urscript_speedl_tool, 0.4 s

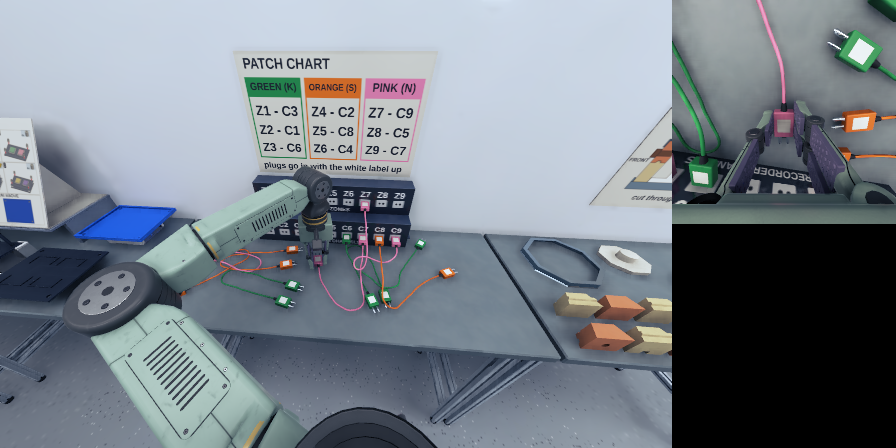R -53 490 448, 0 100 0, -99 0 -13, 24. Base. Camera 1360, 0 62 78, 100 0 0

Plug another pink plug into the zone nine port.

speedl(in_tool([-0.001, -0.017, -0.151, -0.01, 0.00, 0.04]), a=5)
rq_move(255)
set_base([0.000, 0.000, 0.000])
